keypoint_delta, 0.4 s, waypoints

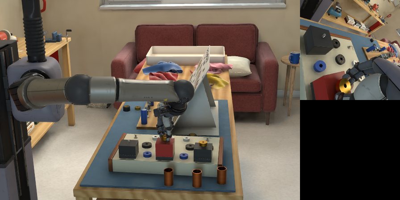R 34 592 1411, 0 100 0, -39 0 92, 22, tips 13 21 105, 20 56 105, 6 56 105, -9 34 55. Base. Camera 718, -1 31 95, 100 3 0

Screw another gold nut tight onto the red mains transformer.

R498500499474499519528499483t503529488i497485495m499487494r500500496 B500500500
